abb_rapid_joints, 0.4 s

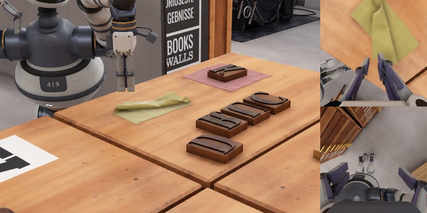R joints 162 31 95 95 -41 -112 77, 280 -115 150, 0 0 -100, 0 -100 0, 120. L joints 156 -13 -48 56 39 -95 -122, 501 285 58, 0 0 -100, 100 -7 0, 22. Torso joints 384. Camera 1858 372 529, -93 0 -37, 1 100 -2
T_ROB_R: MoveAbsJ [162.0,30.7,94.6,95.2,-40.6,-112.4,76.9], vmax, fine, tool0;
T_ROB_R: g_MoveTo 120.0;
T_ROB_L: MoveAbsJ [156.4,-13.0,-47.8,55.7,39.2,-95.2,-122.2], vmax, fine, tool0;
T_ROB_L: g_MoveTo 22.1;
Set_torso [383.8];

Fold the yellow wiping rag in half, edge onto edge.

T_ROB_L: MoveAbsJ [154.5,-12.2,-46.9,56.1,39.1,-92.6,-123.6], vmax, fine, tool0;
